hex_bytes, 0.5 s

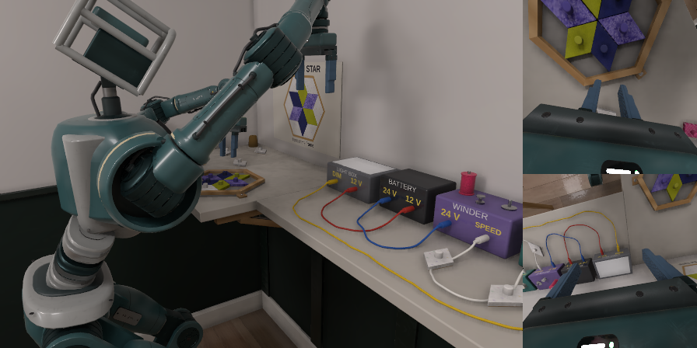R 127 75 969, 0 100 0, -49 0 87, 110. L -119 303 1239, -7 99 -12, -88 -1 47, 32. Base. Camera 373, -1 29 96, 100 3 0

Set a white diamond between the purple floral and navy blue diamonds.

80080080080080080000036D8EB85A7E38C2905B66800800800
